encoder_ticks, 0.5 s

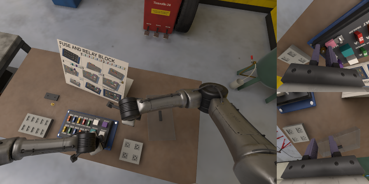R joints 51 19 -86 114 52 -96 26, 338 0 1004, 0 0 -100, 91 -41 0, 35. L joints 58 47 -117 126 39 -68 -156, 256 194 919, 0 -1 -100, 95 31 0, 20. Torso joints 536. Base. Head -11 69. Camera 215 -11 1659, 36 -7 -93, -20 -98 0
2623,2264,1066,3342,2640,961,2338,35,2709,2581,716,3487,2490,1276,273,20,536,0,0,2048,1920,2830

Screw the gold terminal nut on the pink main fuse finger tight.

2623,2264,1066,3342,2640,961,2338,35,2588,2614,861,3489,2477,1219,755,20,536,0,0,2048,1919,2830
